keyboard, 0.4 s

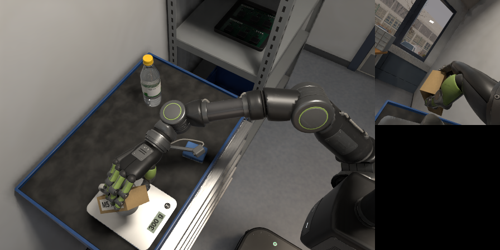R -120 700 242, -28 78 -56, -60 -60 -53, 66, tips 16 8 113, 25 92 112, 7 88 114, -11 88 111, -28 86 96. Camera 912, 2 85 53, 100 -2 0

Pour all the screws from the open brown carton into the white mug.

> a6 f4 w18 k13 l4 x16 thumb 3 31 -12 index -1 -17 1 middle -1 -10 -2 ring 0 -4 0
